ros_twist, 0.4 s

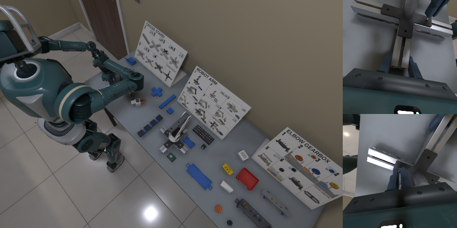R 385 -1 73, 0 0 -100, 92 39 0, 8. L 470 114 24, -16 -72 -68, -98 22 0, 40. Base. Camera -97 -740 1158, 41 20 -89, 53 -85 5

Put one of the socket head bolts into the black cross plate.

right_twist: {linear: {x: 0.000, y: 0.000, z: -0.013}, angular: {x: 0.02, y: 0.01, z: 0.00}}
right_gripper: {position: 0.000}
left_twist: {linear: {x: 0.000, y: 0.000, z: 0.000}, angular: {x: 0.00, y: 0.00, z: 0.00}}
left_gripper: {position: 0.028}
cmd_vel: {linear: {x: 0.000, y: 0.000}, angular: {z: 0.000}}
